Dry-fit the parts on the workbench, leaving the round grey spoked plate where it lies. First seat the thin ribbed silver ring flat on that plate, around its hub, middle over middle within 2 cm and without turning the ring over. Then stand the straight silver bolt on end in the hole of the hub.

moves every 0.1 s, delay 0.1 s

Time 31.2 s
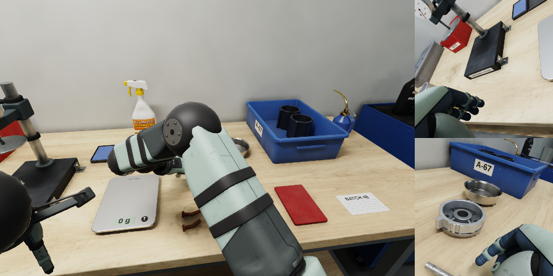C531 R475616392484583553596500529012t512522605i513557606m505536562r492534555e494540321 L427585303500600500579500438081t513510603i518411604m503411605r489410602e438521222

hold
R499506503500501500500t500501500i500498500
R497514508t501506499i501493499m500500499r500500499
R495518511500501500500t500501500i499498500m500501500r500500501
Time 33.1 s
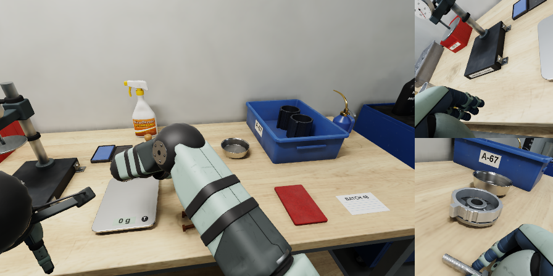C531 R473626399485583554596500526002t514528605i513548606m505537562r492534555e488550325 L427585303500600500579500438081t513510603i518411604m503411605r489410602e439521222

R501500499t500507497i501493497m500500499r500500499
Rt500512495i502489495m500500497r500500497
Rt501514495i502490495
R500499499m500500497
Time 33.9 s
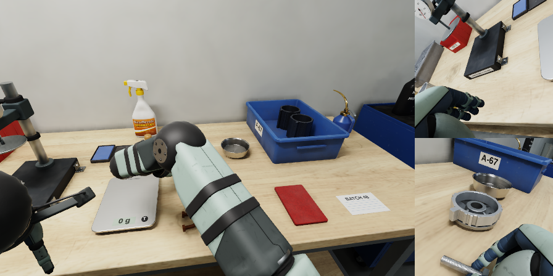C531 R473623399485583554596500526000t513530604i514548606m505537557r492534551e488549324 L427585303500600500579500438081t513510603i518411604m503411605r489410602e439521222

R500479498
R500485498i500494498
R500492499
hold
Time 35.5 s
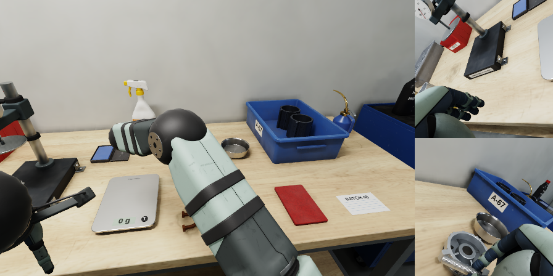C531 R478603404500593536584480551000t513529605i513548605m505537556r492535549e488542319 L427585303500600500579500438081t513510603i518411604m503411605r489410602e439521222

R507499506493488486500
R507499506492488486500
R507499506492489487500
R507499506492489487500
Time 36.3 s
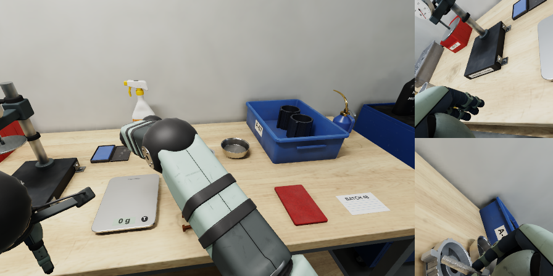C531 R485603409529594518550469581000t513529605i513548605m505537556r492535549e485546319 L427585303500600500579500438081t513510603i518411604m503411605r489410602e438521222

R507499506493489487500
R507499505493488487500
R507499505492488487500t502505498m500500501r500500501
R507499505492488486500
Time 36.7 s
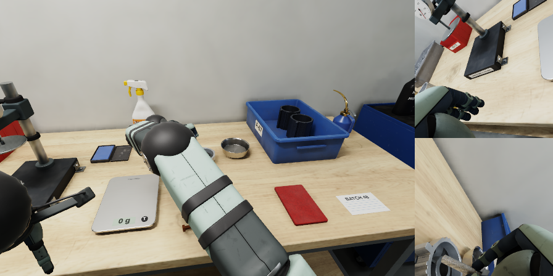C531 R489603413546588512526473593000t513529605i513548605m505537556r492535549e484548320 L427585303500600500579500438081t513510603i518411604m503411605r489410602e438521222

R507500505492489486500
R507500505493489487500
R507500506493489487500
R507500505492488487500
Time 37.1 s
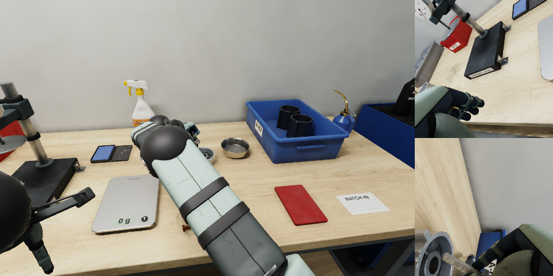C531 R492603415559580512508480598000t515529604i513548605m505537556r492535550e484550320 L427585303500600500579500438081t513510603i518411604m503411605r489410602e439521222

R507500505492488486500
R507499505493489487500
R506500504493489488500
R506501503494491489500t499505499
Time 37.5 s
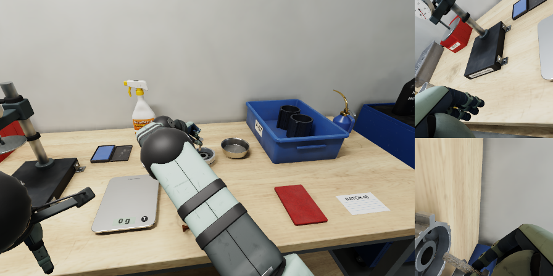C531 R495603418572568514488492599000t515529604i513548605m505537556r492535550e483551321 L427585303500600500579500438081t513510603i518411604m503411605r489410602e438521222

R505507502496494492500
R503511500498496496500
R502508499
hold
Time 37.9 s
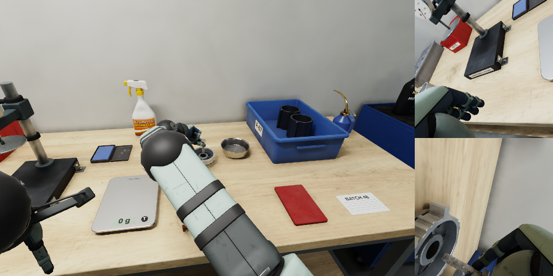C531 R497607420577561517479500598001t514529605i513548605m505537556r492535550e483553322 L427585303500600500579500438081t513510603i518411604m503411605r489410602e438521222

R500499498
hold
R500499498499500500500
R499502499498500499500
R499506500497500498500
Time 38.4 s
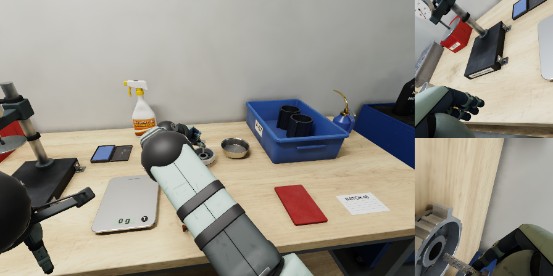C531 R497607420577562516479501598001t514529605i513548605m505537556r492535550e483553322 L427585303500600500579500438081t513510603i518411604m503411605r489410602e438521222

R499511500497500498500
R500514499
R500515499
R500514498
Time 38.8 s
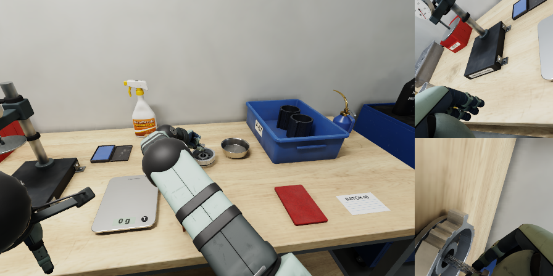C531 R496613420578560514479505598001t514529605i513548605m505537556r492535550e482557324 L427585303500600500579500438081t513510603i518411604m503411605r489410602e438521222

R500512498
R501508498
R501503498
hold
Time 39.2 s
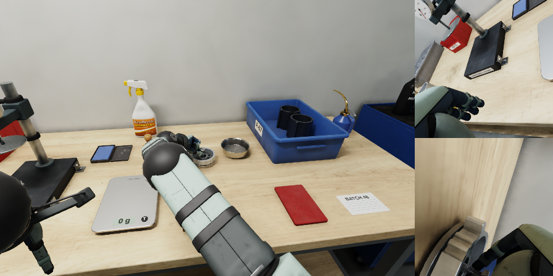C531 R496617420578560514479504598001t514529605i513548605m505537556r492535550e482560325 L427585303500600500579500438081t513510603i518411604m503411605r489410602e438521222

hold
Rt500503499i500497499
Rt501500500i500499500
Rt500499500i500501500
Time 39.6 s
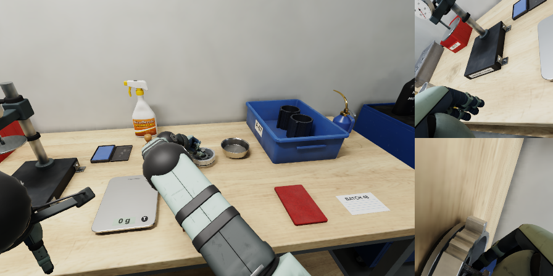C531 R496617420578561514479504598001t514529605i513548605m505537556r492535550e482560325 L427585303500600500579500438081t513510603i518411604m503411605r489410602e438521222

Rt500499500
Rt500499500i500501500
Rt500499500i500501500
Rt500495500i499505500
Rt499492500i499509500m500499503r500499503
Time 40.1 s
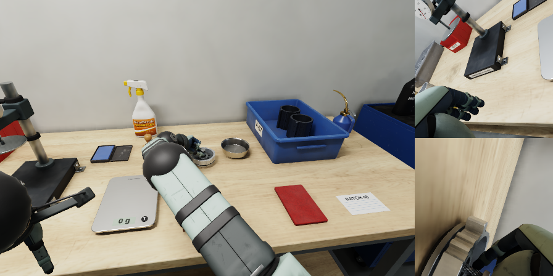C531 R496618420578561514479504598004t514527605i513550606m505537557r492535550e482561325 L427585303500600500579500438081t513510603i518411604m503411605r489410602e438521222

Rr500499504
Rm500499503
Rt500499500m500500502r500500502
Rm500500502r500500502
Rm500500502
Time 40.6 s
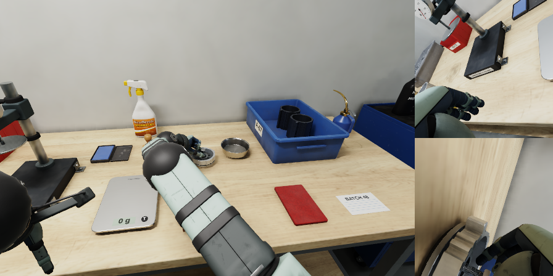C531 R496618420578561514479504598015t513520605i512558606m506536561r492534555e482561325 L427585303500600500579500438081t513510603i518411604m503411605r489410602e438521222

hold
R497496498
R491491497
R486483495
R483476495
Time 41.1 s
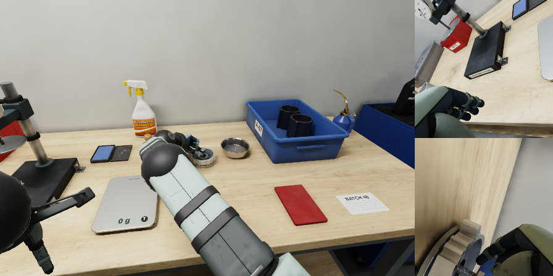C531 R494615420578561514479504598015t513520605i512559606m506536562r492534556e481561324 L427585303500600500579500438081t513510603i518411604m503411605r489410602e438521222

R484469495
R486461495
R490459496
R492463496
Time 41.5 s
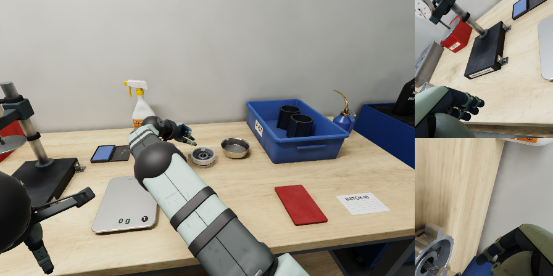C531 R487601419578561514479504598015t513520605i512559606m506536562r492534556e479558321 L427585303500600500579500438081t513510603i518411604m503411605r489410602e439521222

R494470497
R496478497
R498487498
R500494498
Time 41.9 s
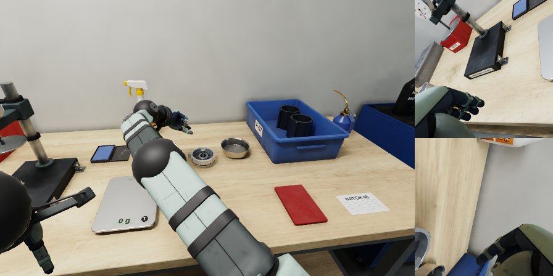C531 R484590418578561514479504598015t513520605i512559606m506536562r492534556e479555320 L427585303500600500579500438081t513510603i518411604m503411605r489410602e439521222

hold
hold
hold
hold
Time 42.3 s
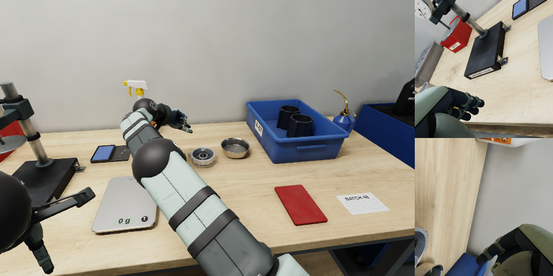C531 R484590418578561514479504598015t513520605i512559606m506536562r492534556e479555320 L427585303500600500579500438081t513510603i518411604m503411605r489410602e439521222

hold
hold
hold
hold
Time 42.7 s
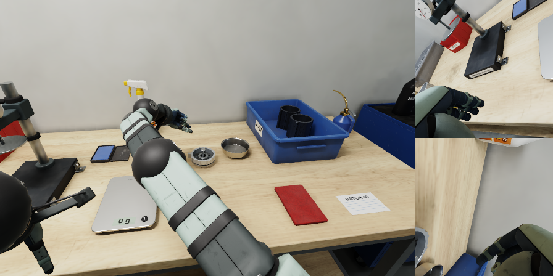C531 R484590418578561514479504598015t513520605i512559606m506536562r492534556e479555320 L427585303500600500579500438081t513510603i518411604m503411605r489410602e439521222

hold
hold
hold
hold
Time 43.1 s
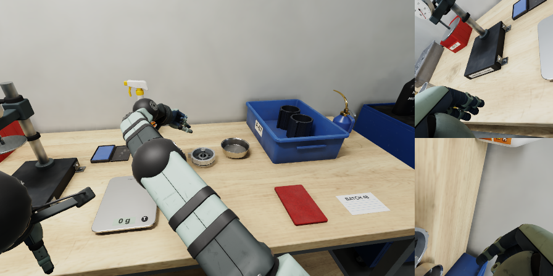C531 R484590418578561514479504598015t513520605i512559606m506536562r492534556e479555320 L427585303500600500579500438081t513510603i518411604m503411605r489410602e439521222

done
